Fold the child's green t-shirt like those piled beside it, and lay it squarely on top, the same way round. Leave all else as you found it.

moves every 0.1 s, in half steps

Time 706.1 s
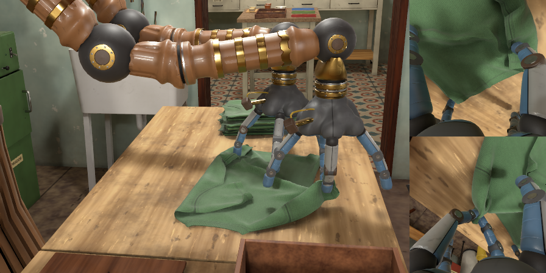C520 R558612485500600500512500599000t500489679i616500677m501509679r384500677e453544489 L544622549497600496403497523194t500607679i646500657m500393679r354500657e449548590

L498482501t500499501m500500501
L498480501t500502500m500498500
L498476501t500502499m500498499
L498476501m500498499
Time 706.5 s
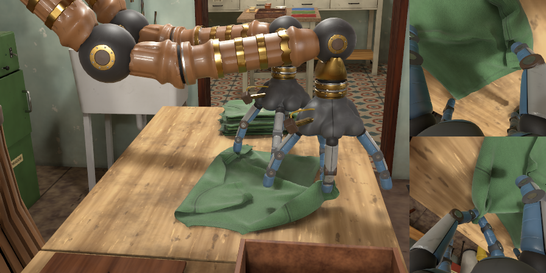C520 R558612485500600500512500599000t500489679i616500677m501509679r384500677e453544489 L544618549497600496403498523195t500608680i646500657m500392680r354500657e448548591

L498476501500508500500t500497500i498500502m500504501r502500502
L498476501502516499500t500497500i500500501m500502500r500500501
L503474500502522499500t500497501m500503501r501500501
L506474498502528499500t500491502i496500504m500513503r503500503
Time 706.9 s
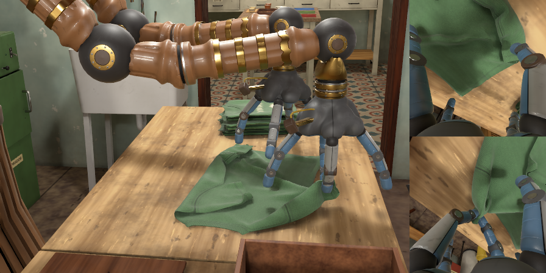C520 R558612485500600500512500599000t500489679i616500677m501509679r384500677e453544489 L544613549497600497406498533191t500605679i646500658m500394680r354500658e449548591

L512472495500532497500t500497499i499500500m500503499r500500499
L515472493500532497500t500497498i501500498m500502498r498500498
L518472490502532499500t500494498i503500497m500504497
L519474492502534499500t500498501i502500499m500502501r499500499
